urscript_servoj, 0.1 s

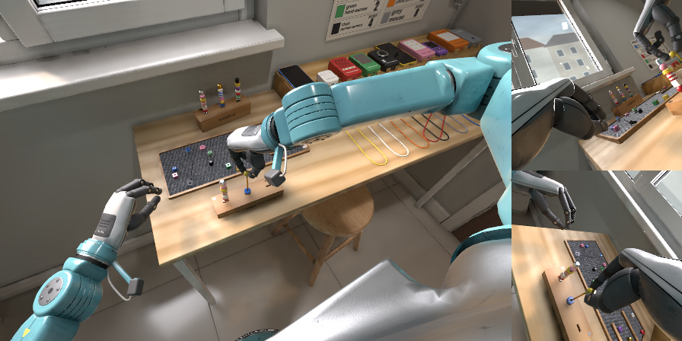R joints 84 60 -88 135 43 -65 58, 448 -172 106, 1 -1 -100, 91 42 1, 2, tips 15 34 124, 16 58 126, 6 44 68. L joints 23 29 -43 102 -41 1 81, 519 21 55, 50 -64 -59, -54 30 -78, 2, tips 15 -38 124, 21 -55 125, 4 -56 125. Torso joints 227. Base. Camera 166 -36 522, 52 -29 -80, -49 -87 0
servoj([1.4674, 1.0543, -1.5369, 2.3560, 0.7504, -1.1314, 1.0142]) # right
rq_move(250) # right
set_thumb([0.015, 0.034, 0.124]) # right
set_index([0.016, 0.058, 0.126]) # right
set_middle([0.006, 0.044, 0.068]) # right
servoj([0.3932, 0.5028, -0.7509, 1.7779, -0.7154, 0.0126, 1.4109]) # left
rq_move(249) # left
set_thumb([0.015, -0.038, 0.124]) # left
set_index([0.021, -0.055, 0.125]) # left
set_middle([0.004, -0.056, 0.125]) # left
set_torso([0.227])
set_base([0.000, 0.000, 0.0000])

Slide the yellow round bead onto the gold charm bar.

servoj([1.4753, 1.0478, -1.5326, 2.4023, 0.6918, -1.1896, 1.0408]) # right
rq_move(255) # right
set_thumb([0.016, 0.039, 0.123]) # right
set_index([0.016, 0.054, 0.125]) # right
set_index([0.021, -0.056, 0.125]) # left
